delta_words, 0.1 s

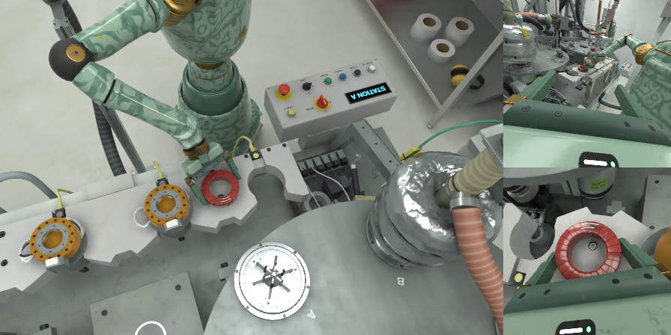R -67 995 420, 43 75 -50, -75 -2 -67, 110. L 347 728 949, -61 7 -79, -79 4 62, 110. Camera 992, 2 90 44, 100 -2 0

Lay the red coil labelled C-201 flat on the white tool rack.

R left 4 up 15 away 4 L right 0
